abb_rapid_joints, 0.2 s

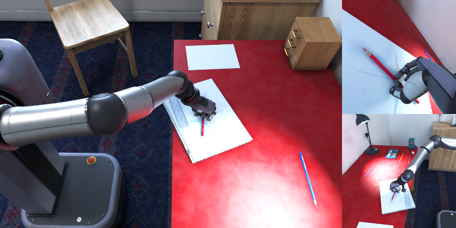R joints 102 2 54 72 71 55 -88, 599 71 749, 0 0 -100, 99 -14 0, 0, tips 14 29 91, 16 44 92, 6 38 54, -8 36 48. Torso joints 640. Camera 497 -484 1523, -1 59 -81, 100 2 -1
MoveAbsJ [102.0,1.5,54.1,72.2,71.5,54.7,-87.9], vmax, fine, tool0;
g_MoveTo 0.0;
Set_thumb [14.0,28.6,90.5];
Set_index [16.0,43.9,91.8];
Set_middle [5.5,37.7,53.9];
Set_ring [-8.4,35.8,47.9];
Set_torso [640.5];

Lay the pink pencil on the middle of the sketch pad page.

g_MoveTo 3.2;
Set_thumb [14.1,25.6,90.5];
Set_index [15.0,47.0,91.7];
Set_middle [5.5,37.8,53.9];
Set_ring [-8.4,35.8,47.8];
